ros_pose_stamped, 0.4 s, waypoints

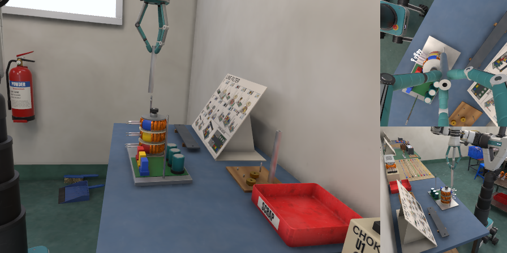R 487 -48 351, 0 1 -100, 97 -26 0, 11, tips 0 -9 198, 10 6 198, -12 7 199. Base. Camera 97 -971 373, 50 82 -27, 86 -50 9
pose: {position: {x: 0.4870, y: -0.0476, z: 0.3511}, orientation: {x: -0.794, y: -0.608, z: -0.001, w: 0.003}}
gripper: {position: 0.0107}
thumb: {thumb_x: 0.0000, thumb_y: -0.0094, thumb_z: 0.1983}
index: {index_x: 0.0100, index_y: 0.0064, index_z: 0.1985}
middle: {middle_x: -0.0121, middle_y: 0.0069, middle_z: 0.1994}
base: {forward: 0.0000, left: 0.0000, turn_left: 0.000}

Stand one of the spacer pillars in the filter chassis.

pose: {position: {x: 0.4888, y: -0.0543, z: 0.3472}, orientation: {x: -0.794, y: -0.609, z: -0.001, w: 0.003}}
gripper: {position: 0.0141}
thumb: {thumb_x: -0.0010, thumb_y: 0.0067, thumb_z: 0.1923}
index: {index_x: -0.0138, index_y: -0.0058, index_z: 0.1875}
middle: {middle_x: 0.0166, middle_y: -0.0074, middle_z: 0.1854}
